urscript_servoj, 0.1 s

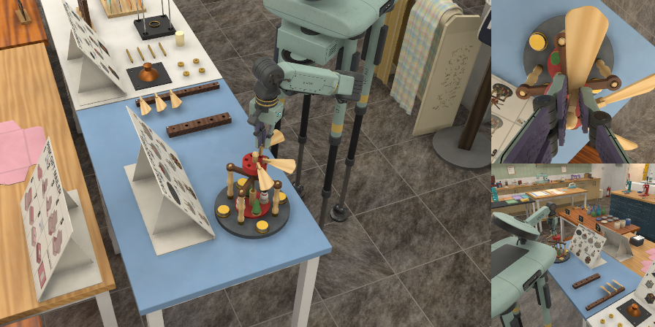R joints -65 118 67 80 66 114 -28, 692 163 278, 3 2 -100, -5 100 2, 12. Torso joints 616. Base. Camera 1786 846 1430, -59 -41 -70, -58 81 2
servoj([-1.1422, 2.0551, 1.1608, 1.3932, 1.1489, 1.9981, -0.4920])
rq_move(230)
set_torso([0.616])
set_base([0.000, 0.000, 0.0000])

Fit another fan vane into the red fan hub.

servoj([-1.1460, 2.0494, 1.1627, 1.4046, 1.1507, 1.9920, -0.4962])
rq_move(238)
